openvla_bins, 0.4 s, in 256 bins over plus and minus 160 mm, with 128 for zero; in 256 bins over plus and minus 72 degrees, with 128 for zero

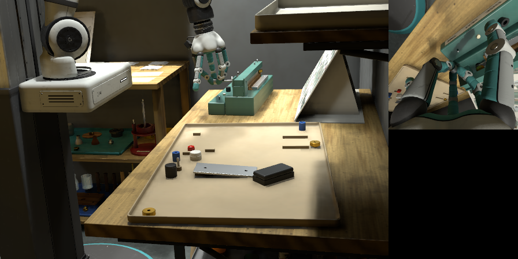R 65 -152 1660, 23 95 23, 93 -14 -34, 9, tips 0 -10 145, 89 -29 145, 8 11 146, -8 11 146, -100 -33 140. Base. Camera 438, -6 -96 -29

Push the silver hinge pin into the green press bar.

135 128 126 128 128 128 0 128 128 128 128 128 128 128 128 128 128 128 128 128 128 128 128 128 128
